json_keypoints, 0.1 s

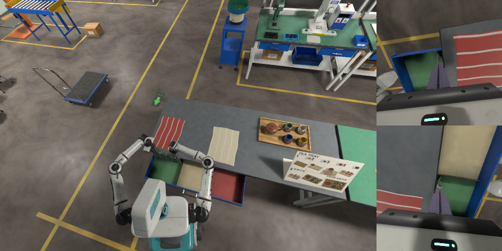R 519 -49 862, 2 5 -100, -95 30 -1, 3. L 584 161 863, -1 -5 -100, 95 -30 0, 3. Base. Camera -20 -254 2284, 52 6 -85, -2 -100 -8
{"right": {"points": [516.6, -54.2, 982.0, 529.7, -52.2, 862.2, 508.3, -45.5, 862.1]}, "left": {"points": [585.7, 166.9, 982.5, 594.9, 158.0, 862.7, 573.4, 164.7, 862.6]}, "base": [0.0, 0.0, 0.000]}

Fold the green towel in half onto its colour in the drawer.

{"right": {"points": [505.5, -49.7, 967.0, 517.3, -47.4, 847.2, 498.3, -41.4, 847.1]}, "left": {"points": [573.7, 170.0, 969.5, 581.8, 161.5, 849.7, 562.8, 167.5, 849.6]}, "base": [0.1, -0.1, 0.000]}
